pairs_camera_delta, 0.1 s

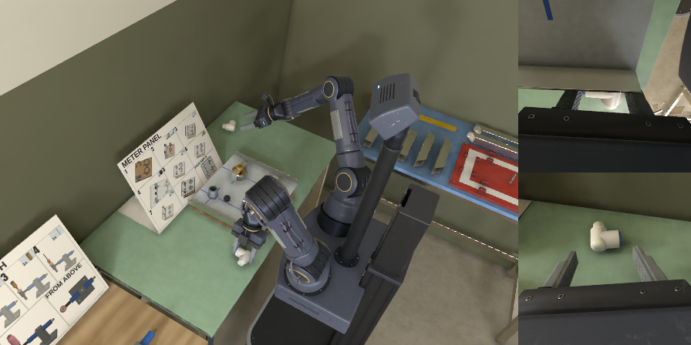R -63 -227 1981, -87 22 44, 19 -68 71, 78. L -54 282 1529, -22 82 53, 84 43 -32, 56. Base. Camera 1296, 10 -70 -70

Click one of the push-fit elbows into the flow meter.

R: position x=+0 y=+0 z=+0 | L: position x=+2 y=-14 z=-15 rotation rx=+0.1 ry=-0.1 rz=+0.1 grip=-10 | base forward=+0 left=+0 turn_left=+0.0
